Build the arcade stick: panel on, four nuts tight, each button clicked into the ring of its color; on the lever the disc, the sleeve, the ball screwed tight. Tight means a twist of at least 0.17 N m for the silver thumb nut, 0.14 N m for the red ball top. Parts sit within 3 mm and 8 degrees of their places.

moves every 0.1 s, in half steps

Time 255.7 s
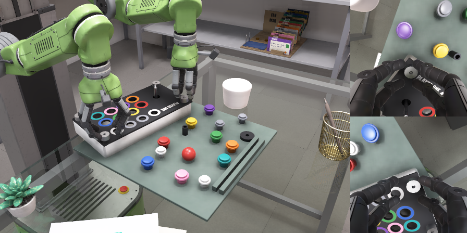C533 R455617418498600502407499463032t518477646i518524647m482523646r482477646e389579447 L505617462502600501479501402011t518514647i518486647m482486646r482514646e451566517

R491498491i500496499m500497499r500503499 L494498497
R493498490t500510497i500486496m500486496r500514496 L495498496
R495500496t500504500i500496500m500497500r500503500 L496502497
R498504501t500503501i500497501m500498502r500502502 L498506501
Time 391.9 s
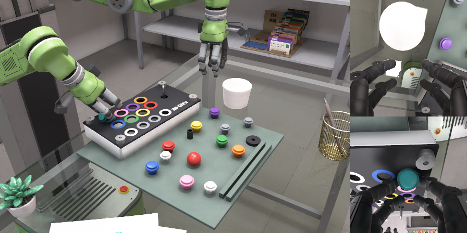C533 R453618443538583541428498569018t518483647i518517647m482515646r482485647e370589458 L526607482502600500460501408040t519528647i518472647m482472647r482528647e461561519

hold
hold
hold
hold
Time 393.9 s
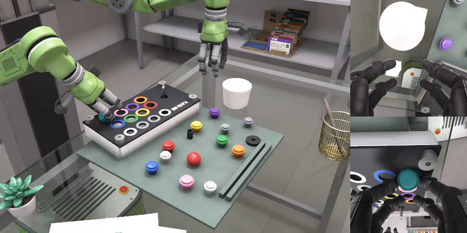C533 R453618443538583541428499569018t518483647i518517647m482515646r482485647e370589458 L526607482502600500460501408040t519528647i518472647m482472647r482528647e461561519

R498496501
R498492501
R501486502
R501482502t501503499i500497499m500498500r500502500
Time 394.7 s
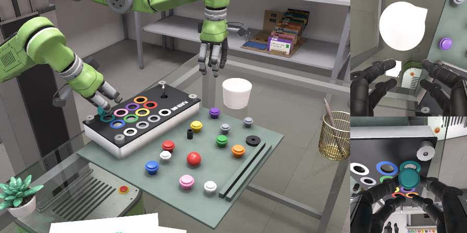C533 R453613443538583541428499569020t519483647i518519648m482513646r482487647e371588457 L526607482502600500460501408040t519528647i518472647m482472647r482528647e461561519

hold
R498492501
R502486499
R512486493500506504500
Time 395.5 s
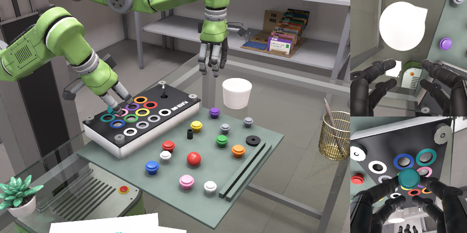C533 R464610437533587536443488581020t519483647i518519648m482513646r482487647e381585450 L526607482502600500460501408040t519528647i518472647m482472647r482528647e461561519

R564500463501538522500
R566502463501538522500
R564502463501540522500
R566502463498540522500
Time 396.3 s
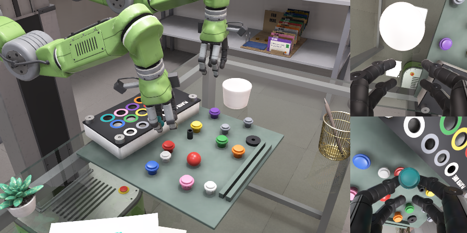C533 R495613420518597518505480598020t519483647i518519648m482513646r482487647e414575436 L526607482502600500460501408040t519528647i518472647m482472647r482528647e461561519

R567510464493540517500
R566512463491542514500
R567514460490542512500
R567516460490542512500
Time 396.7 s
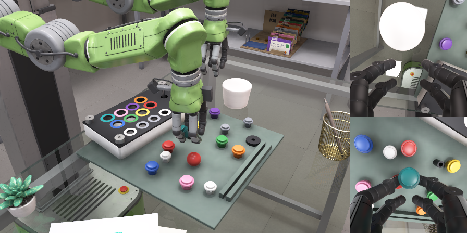C533 R510616411510599509537488592020t519483647i518519648m482513646r482487647e431567431 L526607482502600500460501408040t519528647i518472647m482472647r482528647e461561519

R569518463490542512500
R565524465490538510500
R558532469490534507500
R541538478492524502500
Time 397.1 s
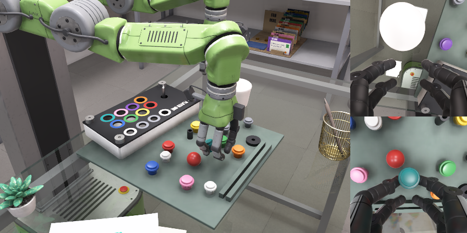C533 R524622404502600501561498579020t519483647i518519648m482513646r482487647e449554427 L527607482502600500460501408040t519528647i518472647m482472647r482528647e461561519

R520536487493514499500
R506530494
R499518498
R496510500499500498500
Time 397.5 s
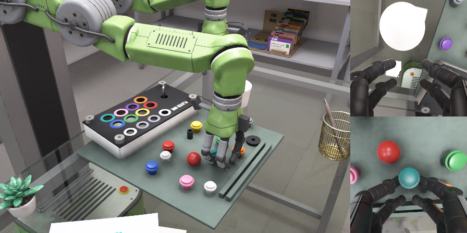C533 R526628403502600499564499577020t519483647i518519648m482513646r482487647e453551426 L526607482502600500460501408040t519528647i518472647m482472647r482528647e460561519

hold
hold
hold
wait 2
R494496501
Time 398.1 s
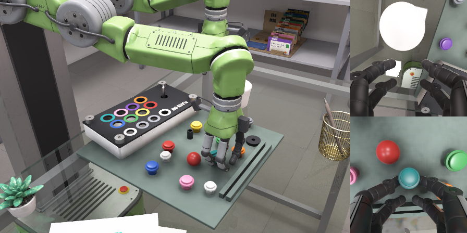C533 R526629403503600499564499577020t519483647i518519648m482513646r482487647e453551426 L527607482502600500460501408040t519528647i518472647m482472647r482528647e461561519

hold
hold
hold
R497502499
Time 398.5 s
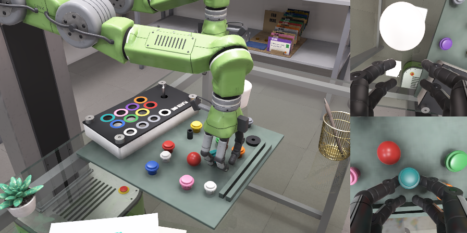C533 R526628403503600499564499577020t519483647i518519648m482513646r482487647e453551426 L526607482502600500460501408040t519528647i518472647m482472647r482528647e461561519

R497506499
R496508500
R497506499
R497502499
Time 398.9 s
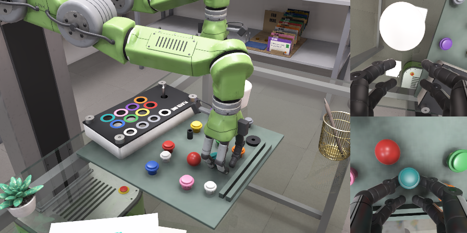C533 R526630402503600499564499577018t519484647i518518647m482513646r482487647e453551426 L527607482502600500460501408040t519528647i518472647m482472647r482528647e461561519

hold
hold
R497500499502500504500
R497500499505500504500t500502499i500496499
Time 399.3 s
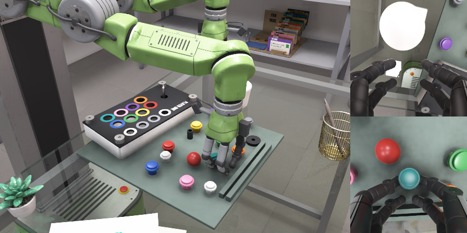C533 R526630402501600500564499577020t519483647i518519648m482513646r482487647e455548425 L526607482502600500460501408040t519528647i518472647m482472647r482528647e461561519

Rt500501500i500498500
Rt500499500i500501500m500501500r500499500
R495498503500500500500t500499500m500502500r500498500
Rt500498500i500502500m500503500r500497500
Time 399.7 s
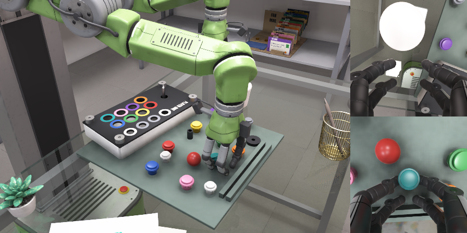C533 R526631402500600501564499577022t519482647i518520648m482514646r482486647e457545424 L526607482502600500460501408040t519528647i518472647m482472647r482528647e461561519

Rt500498500i500503500m500503500r500497500
Rt500495499i500505499m500506500r500493500
Rt500491499i500509499m500511500r500488500
Rt500493499i500506499m500510500
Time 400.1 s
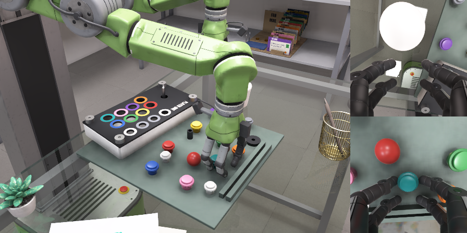C533 R526631402500600501564499577036t519474647i518526647m482522646r482477647e457545424 L527607482502600500460501408040t519528647i518472647m482472647r482528647e461561519

Rt500496500
hold
Rm500502500
Ri500499500
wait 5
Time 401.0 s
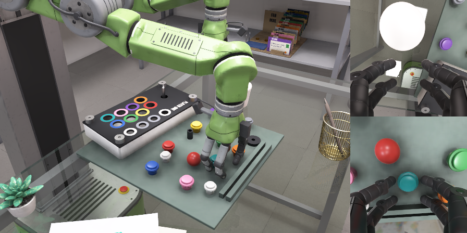C533 R526631402500600501564499577039t519472647i518527647m482527646r482473647e457545424 L527607482502600500460501408040t519528647i518472647m482472647r482528647e461561519

R492496502
hold
hold
hold
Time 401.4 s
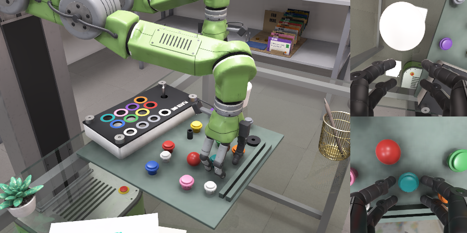C533 R526630402500600501564499576039t519472647i518527647m482528646r482473647e456546424 L526607482502600500460501408040t519528647i518472647m482472647r482528647e461561519

R496496500498500496500
R494490501495500496500
R491488505494500494500
R493488504494500494500
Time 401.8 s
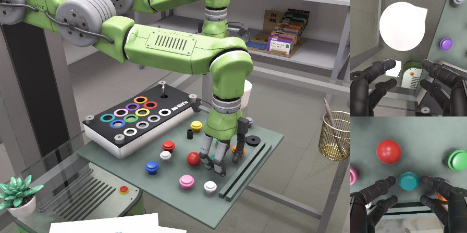C533 R526629403504600498564499577039t519472647i518527647m482528646r482473647e452552426 L527607482502600500460501408040t519528647i518472647m482472647r482528647e461561519

R495494503
R498496501
hold
hold
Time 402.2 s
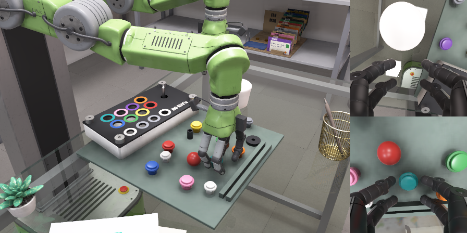C533 R526628403505600497564499577039t519472647i518527647m482528646r482473647e451553427 L527607482502600500460501408040t519528647i518472647m482472647r482528647e461561519

hold
R496496500
R497498499
R499500498
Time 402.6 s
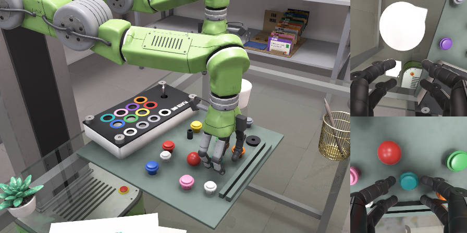C533 R526628403505600497564499577039t519472647i518527647m482528646r482473647e451553427 L526607482502600500460501408040t519528647i518472647m482472647r482528647e461561519

hold
R497498499
hold
R496498500
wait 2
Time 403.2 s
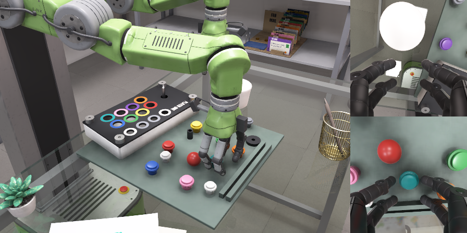C533 R526628402505600497564499577039t519472647i518527647m482528646r482473647e451553427 L526607482502600500460501408040t519528647i518472647m482472647r482528647e461561519

hold
R498500501
hold
R497498499
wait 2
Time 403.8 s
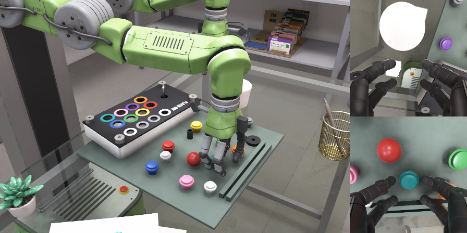C533 R526629402505600497564499577039t519472647i518527647m482528646r482473647e452552426 L526607482502600500460501408040t519528647i518472647m482472647r482528647e461561519

Rt500503500i500497500m500498501r500503500
Rt500509500i500491500m500492501r500509500
Ri500492500m500492500r500508500
Rt500504498i500493498m500494498r500506498
Rt500506497i500489496m500492497r500509497
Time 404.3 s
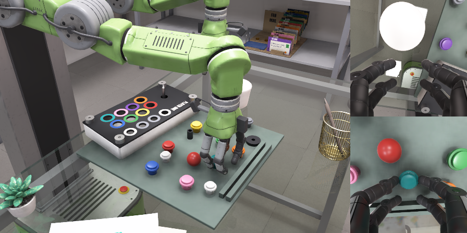C533 R526629402505600497564499577029t519478647i518523647m482520646r482480646e452552426 L526607482502600500460501408040t519528647i518472647m482472647r482528647e461561519

Rt500509497i500486495m500490496r500510496
Rt500509497i500488496
Rt500510497i500487496m500494498r500506498
Rt500510497
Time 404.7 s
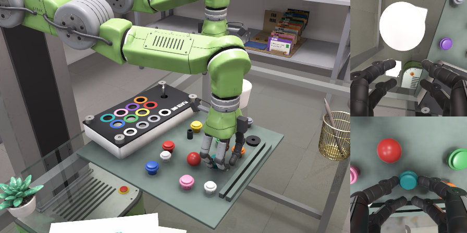C533 R526629402505600497564499577027t519478646i518521646m482511643r482490643e452552426 L527607482502600500460501408040t519528647i518472647m482472647r482528647e461561519

Ri500486496
hold
R496496502e502482499
R496492502e500484500
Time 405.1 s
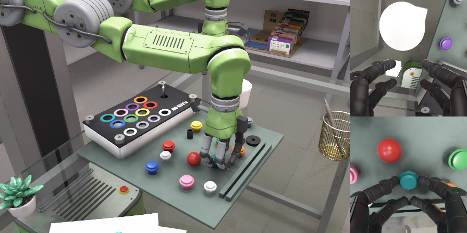C533 R526628402505600497564499576027t519478646i518522646m482510642r482492642e452551426 L527607482502600500460501408040t519528647i518472647m482472647r482528647e460561519

R496484502
R495476503
R493464504
R478458510
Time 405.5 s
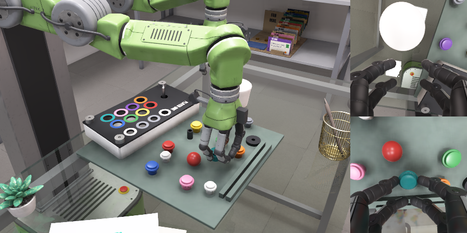C533 R525622403505600497564499577027t519478646i518521646m482510642r482492642e450551427 L527607482502600500460501408040t519528647i518472647m482472647r482528647e460561519

R460458519
R436462534
R420468545
R407474552e420542533
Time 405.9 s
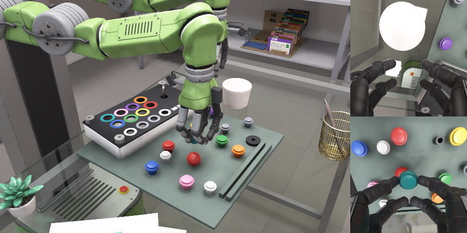C533 R511614410506600496564499576027t519478646i518521646m482510642r482492642e437558433 L526607482502600500460501408040t519528647i518472647m482472647r482528647e460561519

R404476553
R407478552
R411480550
R407486552
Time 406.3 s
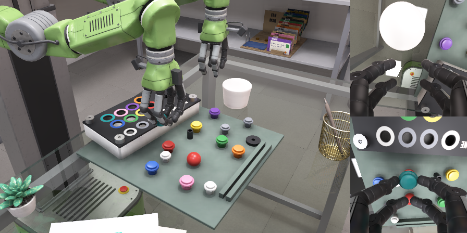C533 R491609422506600496564499577027t519478646i518521646m482510642r482492642e418564440 L526607482502600500460501408040t519528647i518472647m482472647r482528647e461561519

R402492554
R399494554
R400498551e412512526 Le502498499
R406506550e415520523 Le502496499
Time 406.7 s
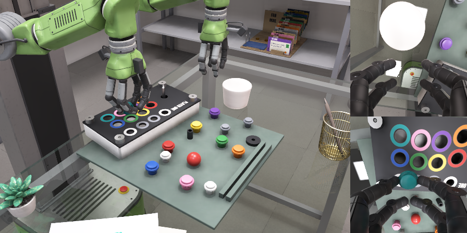C533 R469608433506600496564499577027t519478646i518521646m482510642r482492642e396567447 L526607482502600500460501408040t519528647i518472647m482472647r482528647e461560519

R414514548e419516518 Le500496500
R432520538
R452526525
R474528514
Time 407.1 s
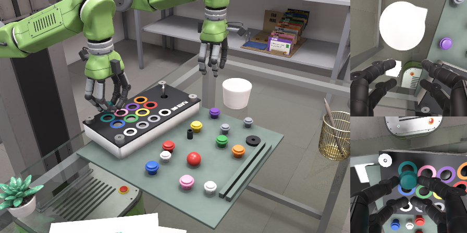C533 R456613440505600497564499577027t519478646i518521646m482510642r482492642e381570450 L526607482502600500460501408040t519528647i518472647m482472647r482528647e461560519

R488524504
R497514499
hold
hold
hold
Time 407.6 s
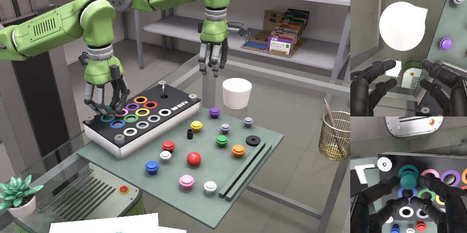C533 R456615440505600497564499577027t519478646i518521646m482510642r482492642e380571450 L526607482502600500460501408040t519528647i518472647m482472647r482528647e461560519

R496502502
R498506501
R498508501
R498508501
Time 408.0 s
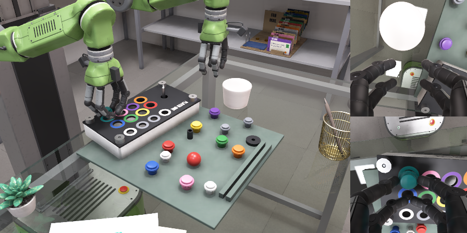C533 R456617440504600497564499577027t519478646i518521646m482510642r482492642e380572450 L526607482502600500460501408040t519528647i518472647m482472647r482528647e461560519

R499510503
R498510501
R498506501t500510497i500486495m500498500r500501500
hold
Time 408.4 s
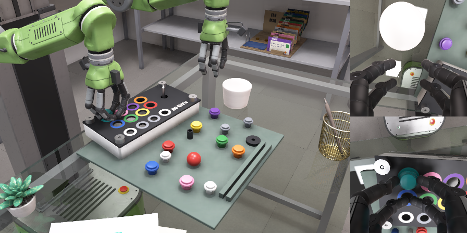C533 R456619440505600497564499577025t519479646i518520646m482509642r482492642e380573450 L526607482502600500460501408040t519528647i518472647m482472647r482528647e461560519

hold
hold
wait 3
R500500500
hold
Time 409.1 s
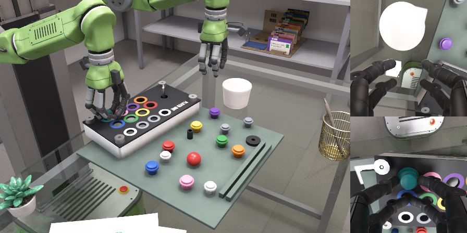C533 R456619440505600497564499577027t519479646i518521646m482508642r482492642e380573450 L526607482502600500460501408040t519528647i518472647m482472647r482528647e461560519

hold
R498498501
hold
R498500501
R498502501t500508498i500488497
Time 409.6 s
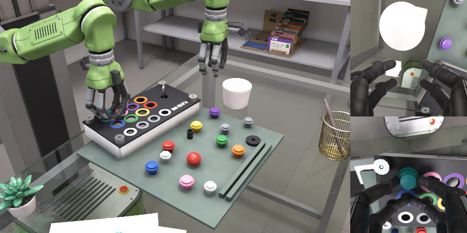C533 R456619440505600497564499577022t519481646i518519646m482508642r482492642e380573450 L526607482502600500460501408040t519528647i518472647m482472647r482528647e461560519

Rt500501500i500497500
Rt500496501i500504501m500502501r500498501
Rt500496500i500504500m500503500r500497500
Rt500497500i500504500m500504501r500496501
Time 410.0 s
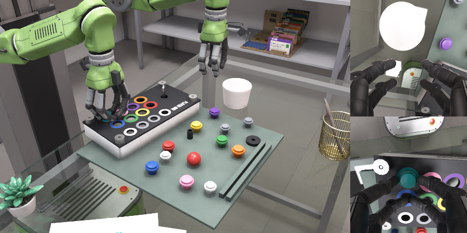C533 R456619440505600497564499577029t519477647i518522646m482510643r482491643e380573450 L526607482502600500460501408040t519528647i518472647m482472647r482528647e461560519

Rt500496500i500505500m500508501r500492501
Rt500496500i500505500m500513503r500487503
Rm500513503r500487503
Rt500499500m500510502r500490502
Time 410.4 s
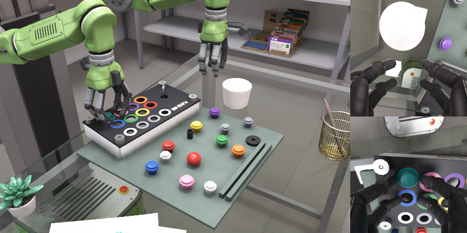C533 R456619440505600497564499577038t519473647i518527646m482522646r482478645e380573450 L526607482502600500460501408040t519528647i518472647m482472647r482528647e461560519

Rr500494501
Rm500503501
R498490501r500498501
R497482499t500503500i500498500m500498501r500502501
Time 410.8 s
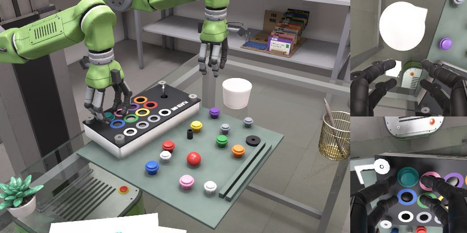C533 R456618440505600497564499576038t519473647i518527646m482526647r482474646e380573450 L526607482502600500460501408040t519528647i518472647m482472647r482528647e461560519

R496484502t500509500i500492500m500492500r500508500
R496492502t500512500i500488500m500487500r500512500
Rt500511500i500488500r500511500
Rt500505500i500495500m500494500r500505500
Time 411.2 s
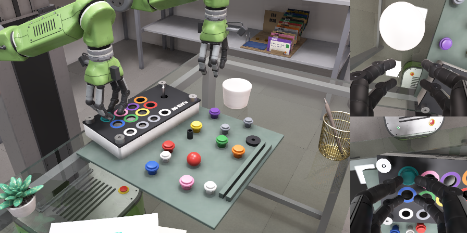C533 R456616440505600497564499577014t519486647i518516647m482515647r482485647e380572450 L526607482502600500460501408040t519528647i518472647m482472647r482528647e461560519

Rt500505500i500495500m500494500r500505500
Rt500505500i500495500m500494500r500505500
Rt500505500m500494500r500505500
Rt500505500i500495500m500494500r500506500
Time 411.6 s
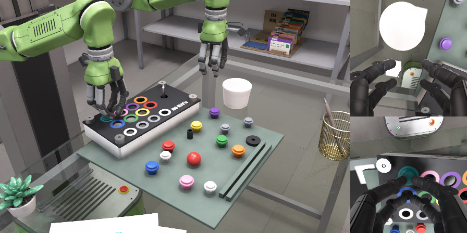C533 R456616440505600497564499577004t519491647i518511647m482509647r482490647e380572450 L526607482502600500460501408040t519528647i518472647m482472647r482528647e461560519

Rt500505500i500495500m500494500r500506500
Rt500504500i500495500r500505500
Rt500501499m500498499r500502499
R497504499t500505498i500493497m500492496r500508497
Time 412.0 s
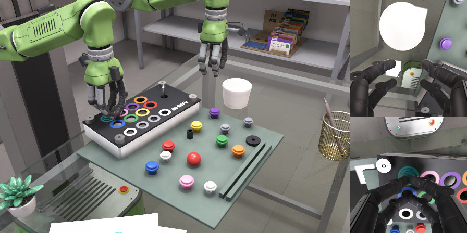C533 R456616440505600497564499577000t519494647i518508647m482506648r482493647e380572450 L526607482502600500460501408040t519528647i518472647m482472647r482528647e461560519

R499508498t500509496i500489495m500487494r500513494
R500510500t500511495i500486493m500484492r500516492
R498510501r500515493
Rm500485493
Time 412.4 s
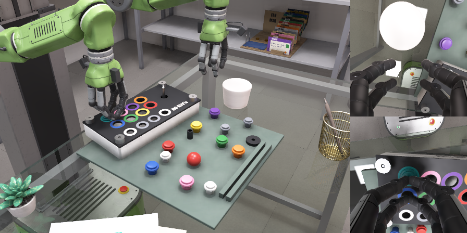C533 R456618440505600497564499576000t519496646i518507646m482505647r482494647e380572450 L526607482502600500460501408040t519528647i518472647m482472647r482528647e461560519

R498508501
hold
hold
R498500501e494492501
R499492498e498488501
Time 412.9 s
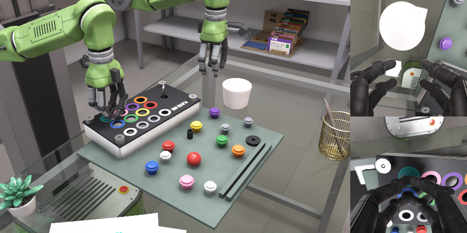C533 R456617440504600497564499577000t519496646i518507646m482505647r482494647e380571450 L526607482502600500460501408040t519528647i518472647m482472647r482528647e461560519

R508486485499504498500t500506497i500491496m500490495r500510495e509492500
R516484471499510498500t500500499i500497499m500497498r500503498e523496497
R530484454499514498500t500492500i500506500m500507499r500494499
R541488442500518500500t500497500i500502500m500503500r500498500
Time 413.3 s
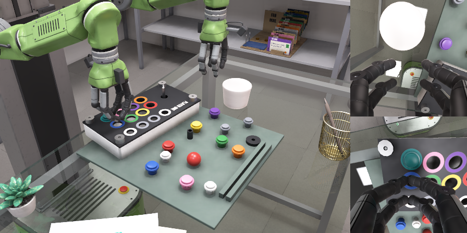C533 R462615432505600497570499571001t519491646i518508646m482508646r482492646e385570449 L526607482502600500460501408040t519528647i518472647m482472647r482528647e460559519

R548494429500522500500t500493500i500507500m500508500r500493500
R551498421499526498500t500497500i500503500m500504500r500496500
R552496418497526499500t500492500i500508500m500509500r500492500
R551494421497526499500t500497500i500503500m500503500r500497500
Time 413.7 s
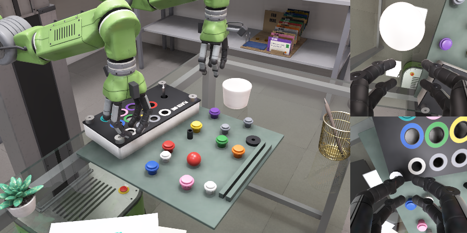C533 R473614414503600496583500556014t519485646i518515646m482515646r482485646e400568443 L527607482502600500460501408040t519528647i518472647m482472647r482528647e460559519

R551496421499524498500t500493500i500507500m500507500r500493500
R548502424499524498500t500497500i500503500m500503500r500497500
R541504437496520497500t500492500i500508500m500508500r500492500
R534504453496516497500t500497500i500504500m500503500r500497500
